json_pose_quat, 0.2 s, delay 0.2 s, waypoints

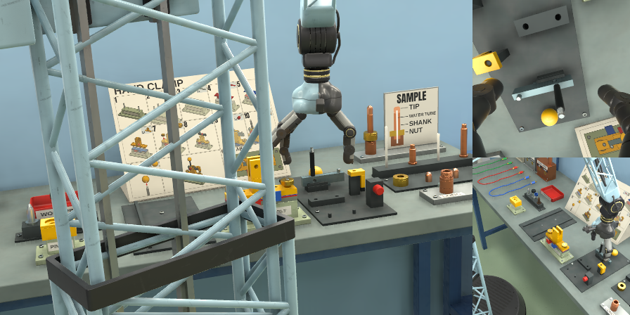R 311 -632 92, 1 4 -100, 65 76 3, 119, tips 0 -72 176, 30 124 157, 0 70 178, -30 125 157. Camera -952 478 585, 79 -55 -28, -59 -81 -7
{"arm": {"position": [0.311, -0.632, 0.092], "rotation": [0.003, -0.347, -0.938, -0.019], "gripper": 0.119, "thumb": [0.000, -0.072, 0.176], "index": [0.030, 0.124, 0.157], "middle": [0.000, 0.070, 0.178], "ring": [-0.030, 0.125, 0.157]}}

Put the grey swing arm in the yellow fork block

{"arm": {"position": [0.323, -0.658, 0.074], "rotation": [-0.004, -0.200, -0.980, -0.022], "thumb": [0.000, -0.073, 0.176], "index": [0.030, 0.123, 0.158]}}
